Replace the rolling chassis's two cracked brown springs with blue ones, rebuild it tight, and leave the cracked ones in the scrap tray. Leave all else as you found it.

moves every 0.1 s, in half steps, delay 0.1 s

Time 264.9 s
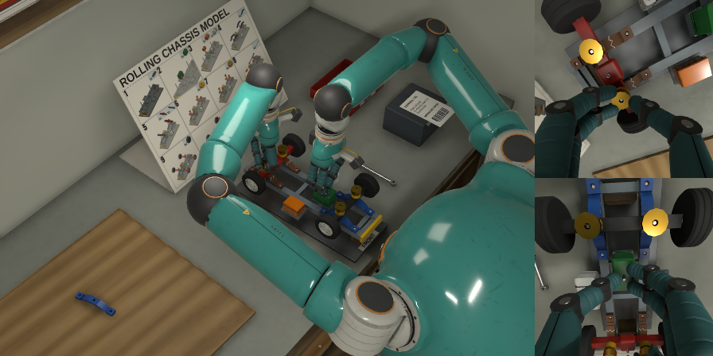C548 R526803520499600500438499421005t500488646i512511647m488511647e581748572 L494802535500600500538500408011t500514644i512484646m488487646e472750464

Rt500497502m500500499 L500500504500430500500
L500498504500422500500
L500498504500422500500
L500500504500422500500
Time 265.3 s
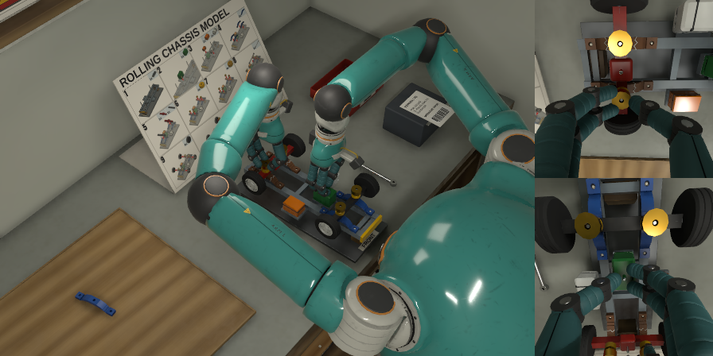C548 R527803520499600500438499422005t500489646i512511647m488510646e581748572 L495802535500600500579500438011t500514644i512485646m488487646e472749464

Rt500497502i500505502 L500500504500422500500e506486503
Rm500500501 L499498506500422500500e506484501
L499498506500422500500
Ri500504502 L498500504500420500500
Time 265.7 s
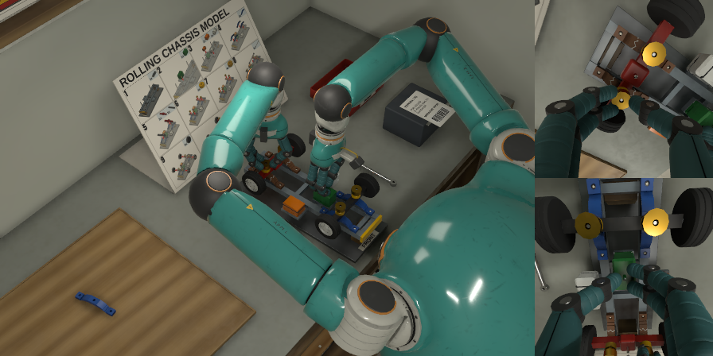C548 R527803520499600500438500422005t500489646i512512647m488511647e581747572 L495802536500600500600500491011t500514644i512485646m488487646e473747464

L496500504500422500500
L496500504500422500500
Ri500503502 L496500504500422500500
L496498504500422500500
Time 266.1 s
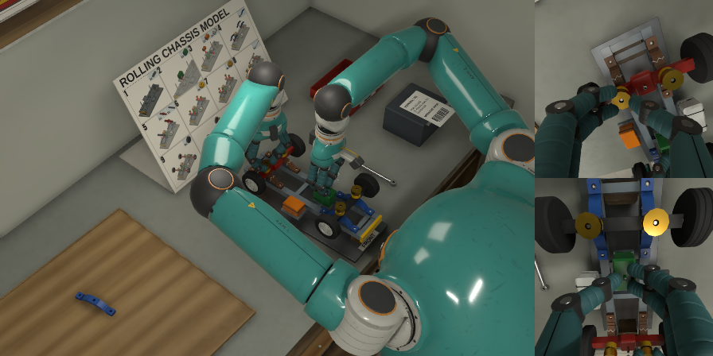C548 R527803520499600500438500422005t500489646i512512647m488511647e581747572 L495802536500600500588500548011t500514644i512485646m488487646e474746465

L494498504500422500500
L494500504500422500500
Ri500502502 L494500502500422500500e504484500
Rt500496501m500499499 L494498502500422502500
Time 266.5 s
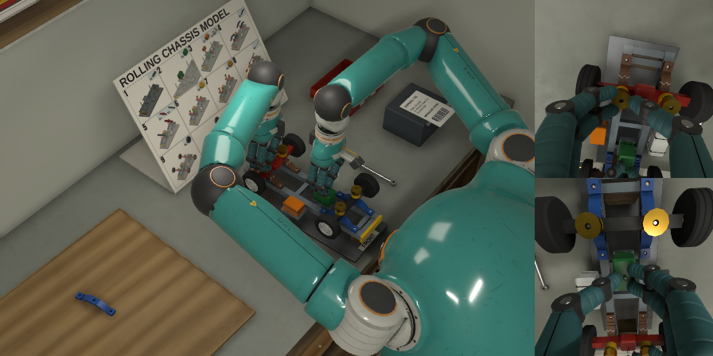C548 R527803520499600500438500422005t500489646i512512647m488511647e581747572 L495802536500600500547500588011t500514644i512485646m488487646e474745465

L494498502500420502500
L494498502500420500500
L494498500500422500500
Ri500502502m500501501 L494498500498422500500
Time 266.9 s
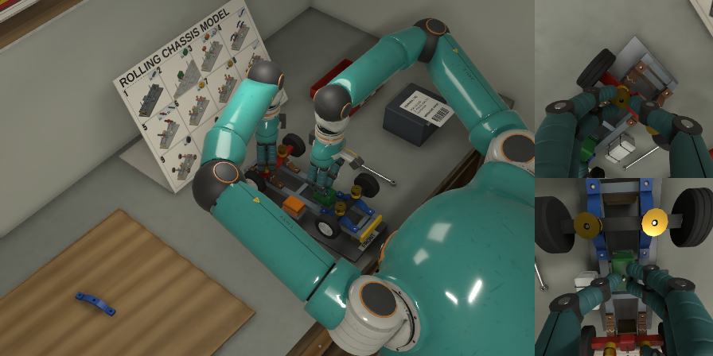C548 R526803520499600500438499422005t500488645i512511647m488510646e581748572 L495801537500600500490500599011t500514644i512485646m488487646e475742464

L496498500498422500500
Rt500498502 L496498498500422500500
L496498498500422500500
L496498498500422498500
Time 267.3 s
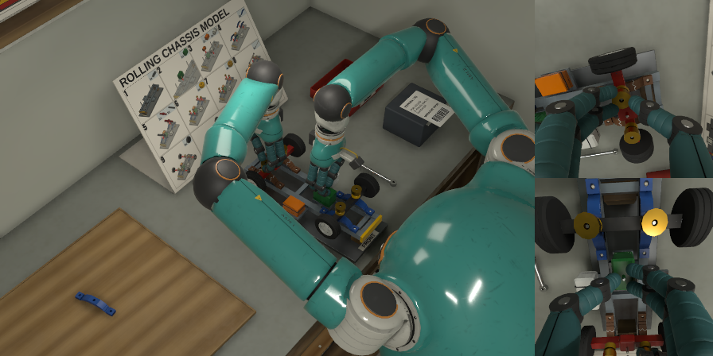C548 R526803520499600500438499422005t500488645i512511647m488510647e581748572 L494801537500600500437499577011t500514644i512485646m488487646e476740464

L496498498498422498500e506484498
Ri500502501 L496498498498422500500
L498500498498422500500
L496508498500420500500t500484491i500517493m500515493
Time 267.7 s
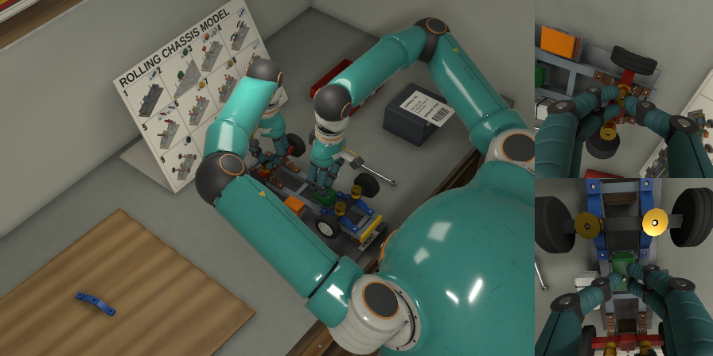C548 R527803520499600500438499422005t500489646i512511647m488511647e581747572 L494800536500600500405500530003t500509642i512487646m488489645e477737464

Ri500501501m500499499 L496508496498422498500
Rt500498501 L496508496498422498500
L498508496498422500500
L498508496498422500500
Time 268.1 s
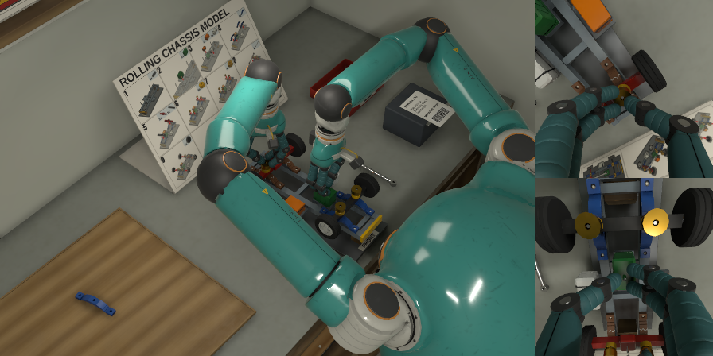C548 R527803520499600500438499422005t500489645i512511647m488510646e581748572 L494800536500600501404500472003t500509642i512487646m488489645e477735463

Rm500501501 L498508498498422500500
Ri500500501 L498508498498422498500
L498508498500424498500e508484497
L500508498500438500500
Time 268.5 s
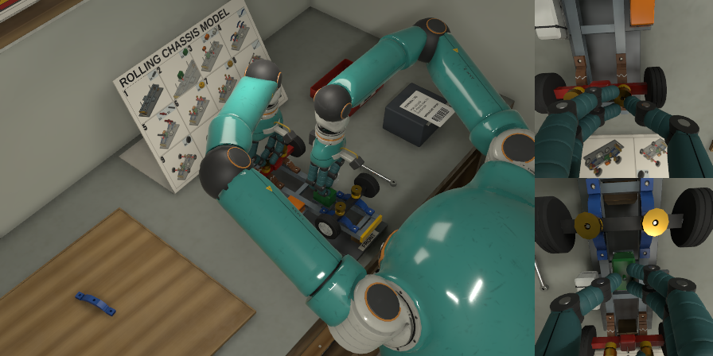C548 R526803520499600500438499422005t500489645i512511647m488510647e581748572 L494800536500600500435501424003t500509642i512487646m488490645e479732463

Rt500498502 L500508498498456500500
Ri500500501 L500508498498476498500
hold
hold
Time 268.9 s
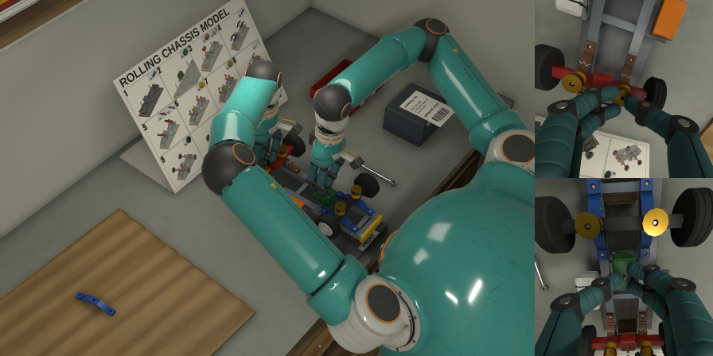C548 R527803520499600500438499422005t500489645i512511647m488510647e581748572 L494800536500600501459501409003t500508642i512487646m488489645e480729463

Ri500499501 Li500517492
L502506500t500491495i500511495m500509495
L502500500498504500500t500504501i500500499m500497500
L502492500498512500500t500514503i500492501m500489501
L502488498500532500500t500516503i500490501m500487501
L500492500500554500500m500489501
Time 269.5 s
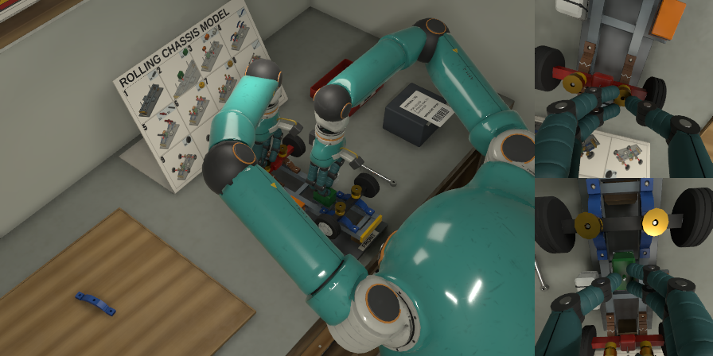C548 R526803520499600500438500422005t500489646i512511647m488510647e581748572 L494799536500600500456500410009t500512643i512486645m488487645e480729463

Ri500498500 L498498502500580500500t500505501m500495501
L496502504498602500500
L496502504498614500500
Rt500498501 L498502504500616500500
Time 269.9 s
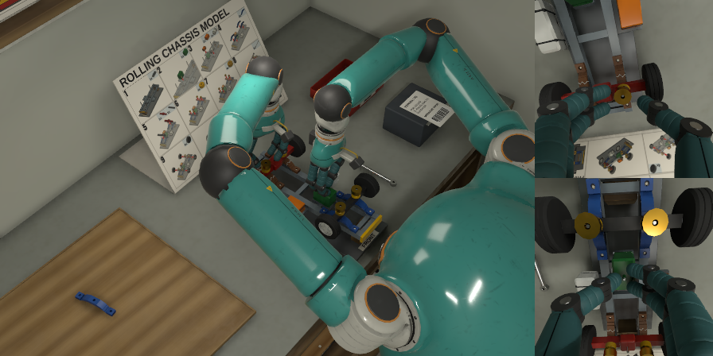C548 R526803520499600500438500422005t500489646i512511647m488510647e581748572 L494798535500600500414500448030t500524645i512477647m488477647e479732463

L498502504500616500500
L496502504500616500500
L498502504500616500500e496512504
L500502504500616500500
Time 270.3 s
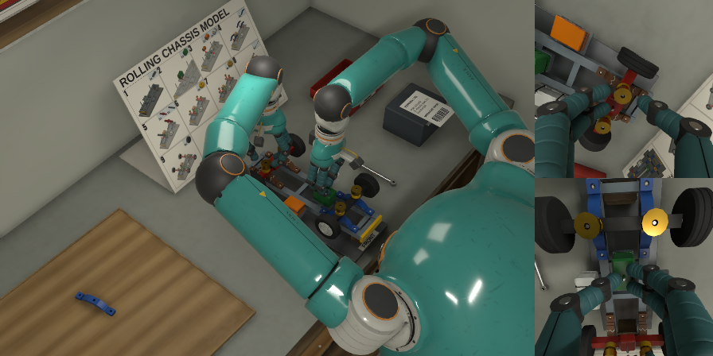C548 R526803520499600500438500422005t500488645i512511647m488510647e581748572 L494798536500600500405500531030t500524645i512477647m488477647e477736464

Ri500498500 L500502504500616500500
L500504504498616500500
L500500504500614500500
L500502502500616500500
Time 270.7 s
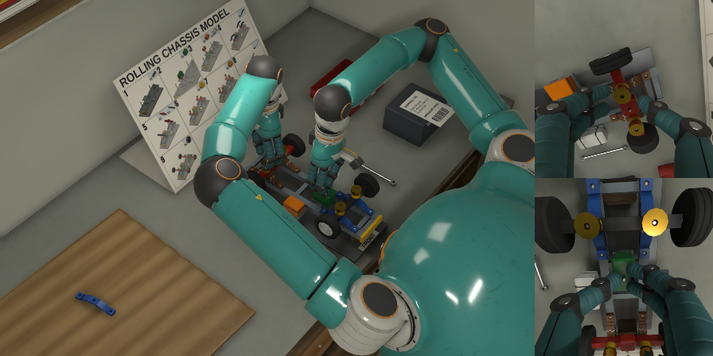C548 R526803520499600500438499422005t500488645i512511647m488510647e581748572 L494798536500600500463500593030t500524645i512477647m488477647e476740464

L500500502500618500500
L502502502500616500500
L500502502500616500500
L500502500500616500500e498506500
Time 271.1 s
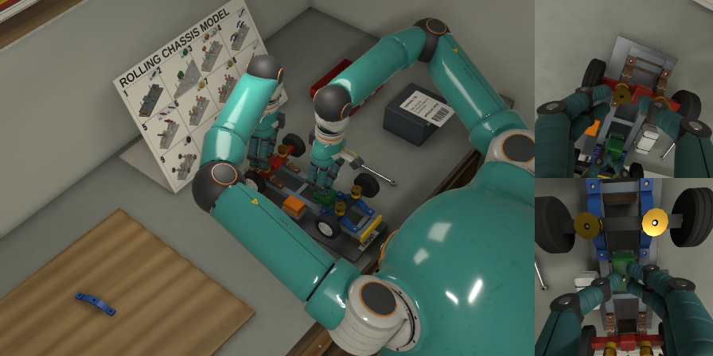C548 R526803520499600500438499422005t500488645i512511647m488510647e581748572 L495798537500600500547500588030t500524645i512477647m488477647e475743465

Rm500501500e500516504 L500502500500616500500
L500502500500616500500
L500506498498616500500
Ri500497500 L500498500500616500500
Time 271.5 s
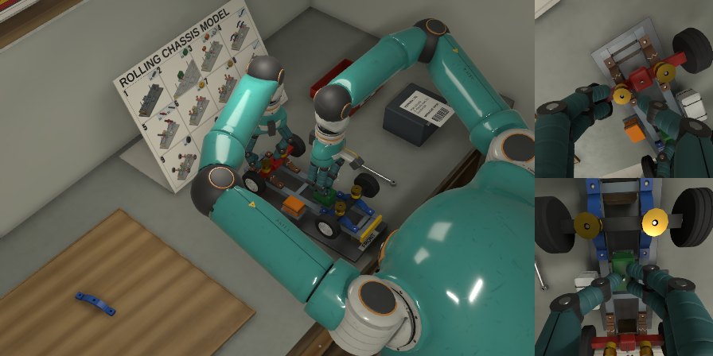C548 R526803520499600500438499422005t500488645i512511647m488510647e581748572 L495798536500600500598500522030t500524645i512477647m488477647e474746465

Rt500499502 L500504500500618500500
Rm500499500 L498506500500618500500
Rm500499500 L498506500500616500500
L498506500500612500500e498506498
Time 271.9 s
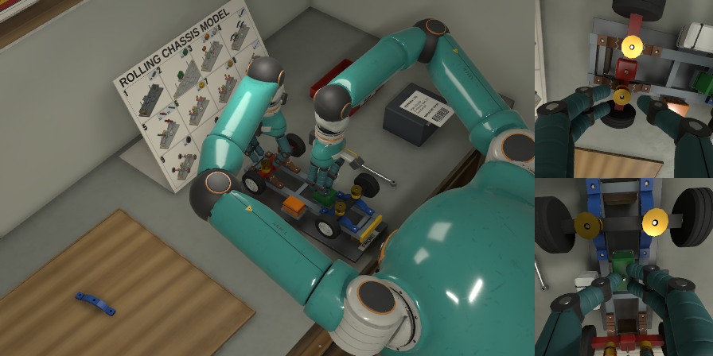C548 R526803520499600500438500422005t500489646i512511647m488511647e581748572 L495798536500600500580500440030t500524645i512477647m488477647e473748465

Ri500497499 L496508500500592500500e498502498
Rt500498501 L496508500500566500500
Ri500497499m500501500 L498514500498536500500
L498514502
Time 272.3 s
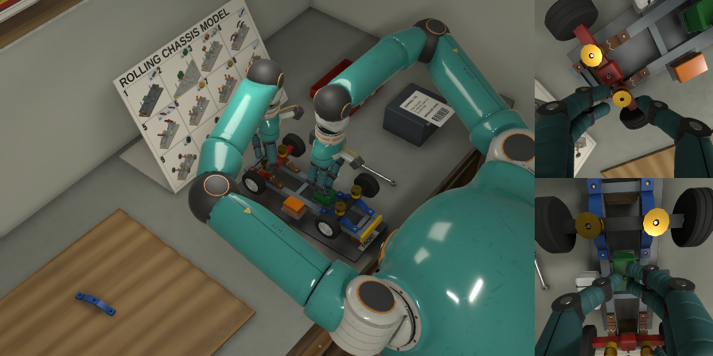C548 R527803520500600500438500422003t500490645i512510646m488510647e581748572 L495800535500600501524500403030t500524645i512477647m488477647e472750464

L498512502
Rt500497502
Ri500499500
hold
Rt500496502i500500501m500501501
